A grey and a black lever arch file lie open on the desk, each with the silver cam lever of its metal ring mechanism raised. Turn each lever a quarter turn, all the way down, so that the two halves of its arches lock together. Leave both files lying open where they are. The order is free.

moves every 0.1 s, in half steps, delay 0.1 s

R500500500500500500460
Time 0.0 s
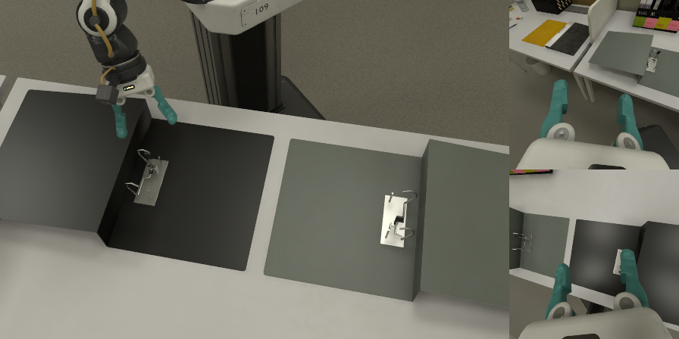C562 R451699377521586454403511477072e465592443 L621692455525550417405529489072e573598513

R494508498503504505460
R484520494507508514460 L499498502
R477532494511514522500
R470542499511518527500
R468548507513520531460
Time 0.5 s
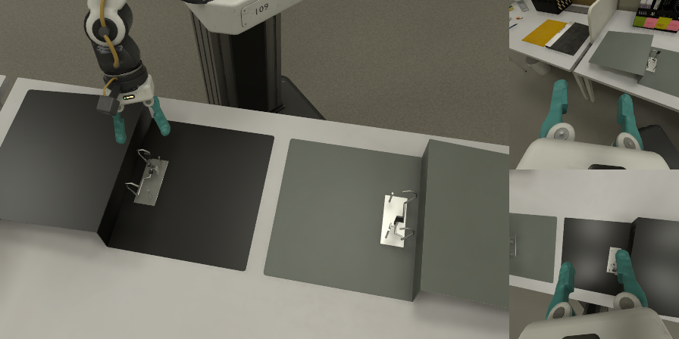C562 R448704376508590458401502484048e464593439 L621692455525550417405529489072e573598513

R472550518516520531465
R477548525516520531500
R482544532514520533500
R484542538514520533500
R488540542514518533500
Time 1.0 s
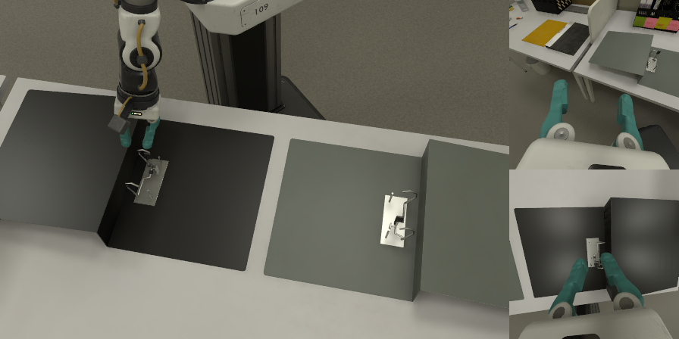C562 R442716381477593471403476500008e468597427 L621692455525550417405529489072e573598513

R491540545514520533500
R492538548514520533500
R493536549514520533500
R498536550514520533500
R500532544514518530500
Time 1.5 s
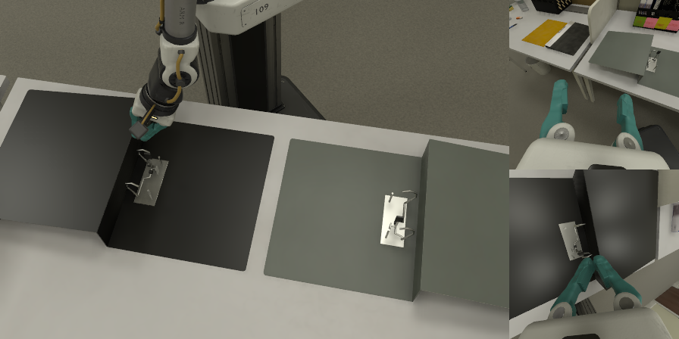C562 R440725391451586487413452510000e479605413 L621692455525550417405529489072e573598513

R501526537512514523500
R501516524509510515500
R500508513
hold
hold
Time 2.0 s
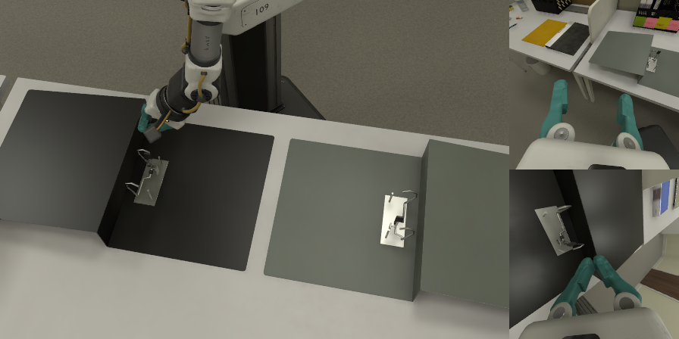C562 R440731399436576501424436514000e487615404 L621693455525550417405529489072e573598513

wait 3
R497498500
hold
hold
R499502502
R492524504
R486546507500498500500
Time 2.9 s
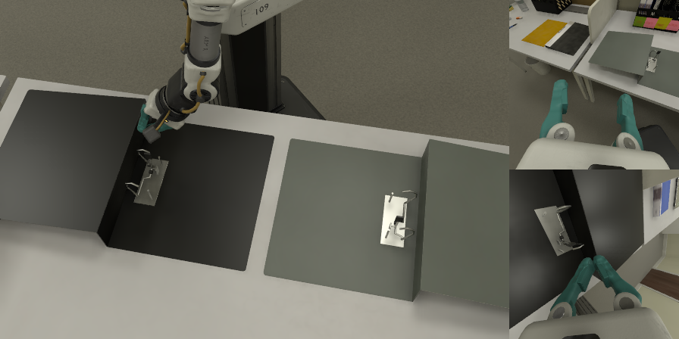C562 R440732399436577501424436514000e487615404 L621692455525550417405529489072e573598513

R486556504
R488554498
R490540487498500499500
R492522478
R494510469 L499498502
